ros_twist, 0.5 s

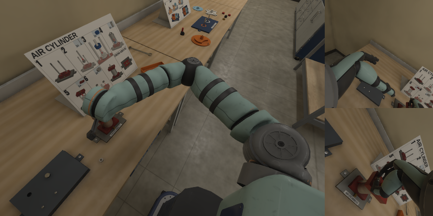R 570 -135 116, 0 -21 -98, 100 3 0, 6, tips 15 26 91, 15 53 91, 5 36 62. L 482 162 351, 52 -74 -42, -70 -66 28, 81, tips 13 10 103, 18 -89 104, 3 -89 105. Base. Camera 255 16 596, 23 -54 -81, -85 -51 10

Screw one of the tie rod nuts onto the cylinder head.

right_twist: {linear: {x: -0.016, y: 0.056, z: -0.001}, angular: {x: 0.00, y: 0.00, z: 0.00}}
right_gripper: {position: 0.006}
right_thumb: {thumb_x: 0.000, thumb_y: 0.000, thumb_z: 0.000}
right_index: {index_x: 0.000, index_y: 0.000, index_z: 0.000}
right_middle: {middle_x: 0.000, middle_y: 0.000, middle_z: 0.000}
left_twist: {linear: {x: 0.000, y: -0.007, z: 0.001}, angular: {x: 0.01, y: 0.00, z: 0.00}}
left_gripper: {position: 0.081}
left_thumb: {thumb_x: 0.000, thumb_y: 0.000, thumb_z: 0.000}
left_index: {index_x: 0.000, index_y: 0.000, index_z: 0.000}
left_middle: {middle_x: 0.000, middle_y: 0.000, middle_z: 0.000}
cmd_vel: {linear: {x: -0.001, y: -0.003}, angular: {z: -0.007}}
